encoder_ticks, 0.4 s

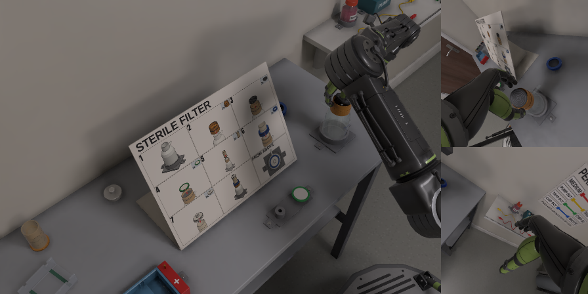R joints 104 51 -67 94 -97 91 -152, 520 -246 1111, 0 1 -100, 97 25 0, 96, tips 15 -12 123, 21 106 124, 4 106 125, -13 107 122, -28 104 102. L joints 120 11 -118 88 104 -106 153, 478 124 959, 1 1 -100, -3 -100 -1, 62, tips 15 -8 124, 24 -85 125, 6 -86 126, -10 -40 66, -21 -39 59. Torso joints 330. Base. Camera -212 759 1792, 60 -24 -76, -38 -93 0
3227,2633,1290,3121,949,3079,320,96,15,-12,123,21,106,124,4,106,125,-13,107,122,-28,104,102,3408,2178,703,3049,3229,845,3788,62,15,-8,124,24,-85,125,6,-86,126,-10,-40,66,-21,-39,59,330,0,0,2048

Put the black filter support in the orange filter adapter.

3227,2633,1290,3121,949,3079,320,96,15,-12,123,21,106,124,4,106,125,-13,107,122,-28,104,102,3404,2169,706,3041,3231,844,3791,62,15,-9,124,24,-85,125,6,-86,125,-10,-40,66,-21,-39,59,330,0,0,2048
